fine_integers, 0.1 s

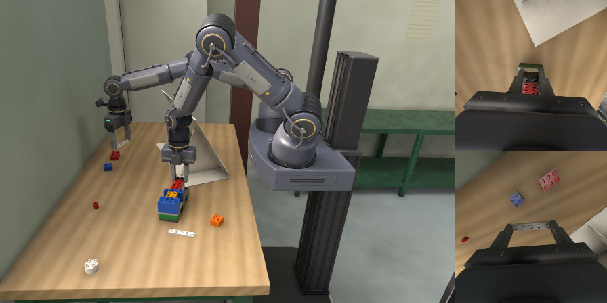R 683 -94 917, 0 0 -100, -38 -92 0, 79. L 435 107 868, 0 0 -100, -99 16 1, 31. Base. Camera 347 1070 1439, -7 -90 -43, -100 6 4
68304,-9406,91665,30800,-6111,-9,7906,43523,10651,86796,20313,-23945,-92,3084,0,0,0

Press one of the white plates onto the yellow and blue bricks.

68361,-9381,91681,30794,-6107,-2,6909,43553,10719,86863,20317,-23925,-98,0,-19,-11,0
